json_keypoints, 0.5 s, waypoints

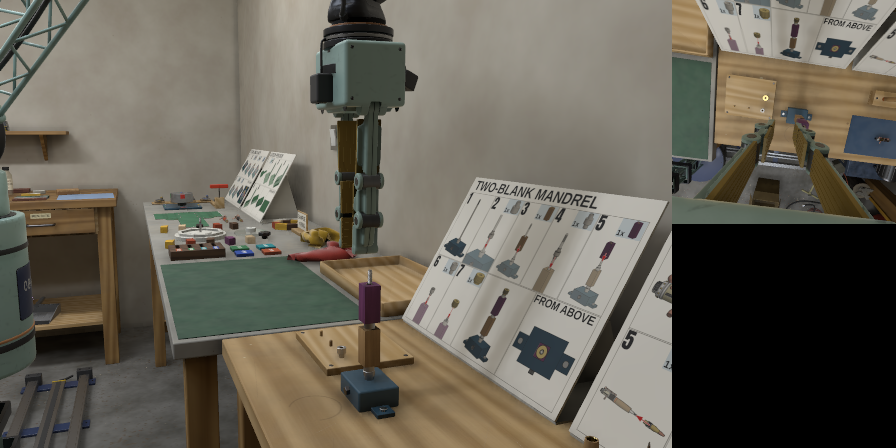R 669 -734 216, 0 -1 -100, 1 -100 1, 38. Camera 394 -1458 346, 32 94 -15, 95 -32 0
{"arm": {"points": [668.6, -733.3, 335.6, 668.5, -705.3, 215.4, 669.2, -762.9, 215.8]}}

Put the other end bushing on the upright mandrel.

{"arm": {"points": [671.0, -671.3, 312.0, 670.5, -642.6, 192.0, 671.2, -700.1, 192.0]}}
